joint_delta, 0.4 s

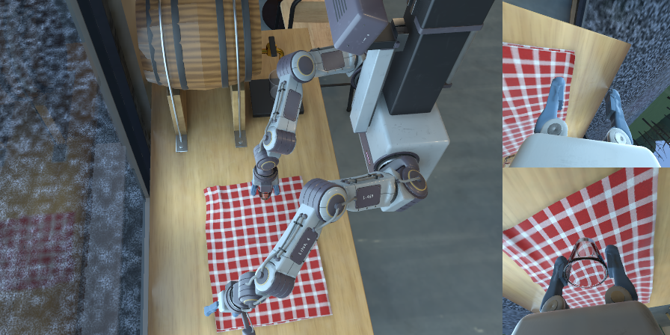R joints 113 -16 61 75 57 -31 -80, 366 71 76, -1 5 -100, -100 8 1, 55. L joints 120 11 -48 68 -51 -19 -84, 516 437 133, 42 -1 -91, 91 0 42, 61. Torso joints 490. Base. Camera 477 789 1391, -5 -52 -85, -100 9 0

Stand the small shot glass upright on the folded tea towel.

R419426472365514511451515 L500501500499499499500500
